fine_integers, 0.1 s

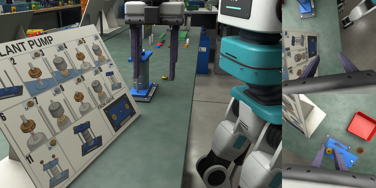R 467 -15 157, 0 0 -100, -4 -100 0, 35. L 470 253 168, 0 0 -100, -92 38 0, 76. Base. Camera 614 889 363, -16 -92 -36, -98 17 0
46721,-1533,15737,-31369,691,-19,3477,46963,25279,16838,-17451,26102,-14,7591,0,0,0

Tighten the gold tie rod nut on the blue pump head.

46724,-1533,15737,-30633,-6785,-4,3476,46965,25285,16825,-17451,26102,-13,7591,-13,-2,-1
